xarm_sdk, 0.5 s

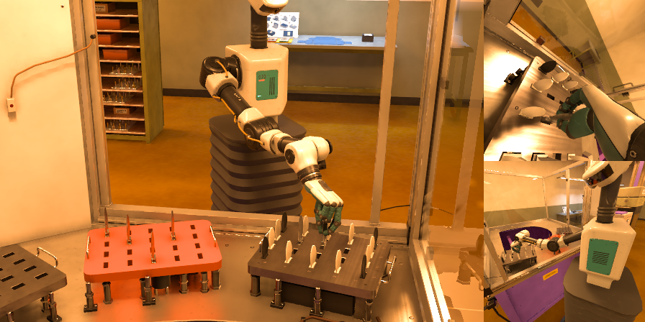R 733 -114 148, 19 -22 -96, 86 51 6, 1, tips 15 36 124, 24 52 125, 6 54 125, -10 43 56, -22 42 50. Base. Camera 1974 -845 879, -87 34 -35, 36 93 0
arm.set_servo_cartesian([733.0, -114.2, 148.3, 176.7, 16.6, 120.1])
arm.set_gripper_position(12)
arm.move_thumb(14.7, 36.5, 123.7)
arm.move_index(24.0, 51.6, 125.4)
arm.move_middle(6.4, 54.1, 124.8)
arm.move_ring(-10.0, 42.5, 56.0)
arm.move_little(-21.9, 42.0, 50.5)
base.move(0.0, 0.0, 0.0)

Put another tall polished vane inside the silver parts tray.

arm.set_servo_cartesian([732.3, -113.8, 134.0, 176.6, 16.7, 120.1])
arm.set_gripper_position(0)
arm.move_thumb(17.7, 49.4, 119.7)
arm.move_index(22.0, 44.9, 122.7)
arm.move_middle(5.5, 48.7, 122.5)
arm.move_ring(-10.1, 42.7, 55.8)
arm.move_little(-21.2, 41.1, 50.8)
base.move(0.0, -0.1, 0.0)
